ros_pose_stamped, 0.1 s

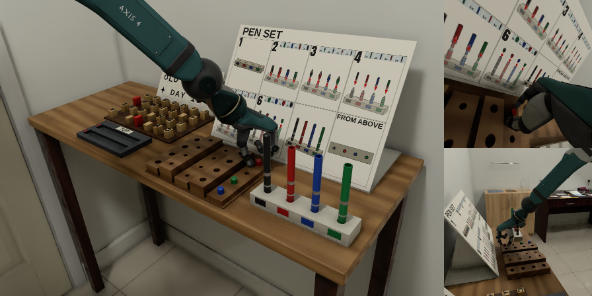R 707 -94 831, 0 0 -100, 99 -17 0, 14, tips 15 27 125, 15 67 126, 6 43 74. Camera 322 -692 1257, 39 78 -48, 88 -48 -7
pose: {position: {x: 0.7068, y: -0.0939, z: 0.8311}, orientation: {x: 0.765, y: 0.644, z: 0.002, w: 0.001}}
gripper: {position: 0.0136}
thumb: {thumb_x: 0.0152, thumb_y: 0.0266, thumb_z: 0.1245}
index: {index_x: 0.0150, index_y: 0.0671, index_z: 0.1256}
middle: {middle_x: 0.0062, middle_y: 0.0434, middle_z: 0.0738}

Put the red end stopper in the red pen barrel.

pose: {position: {x: 0.7069, y: -0.0939, z: 0.8309}, orientation: {x: 0.765, y: 0.644, z: 0.002, w: 0.000}}
gripper: {position: 0.0054}
thumb: {thumb_x: 0.0151, thumb_y: 0.0315, thumb_z: 0.1245}
index: {index_x: 0.0150, index_y: 0.0611, index_z: 0.1256}
middle: {middle_x: 0.0061, middle_y: 0.0435, middle_z: 0.0740}
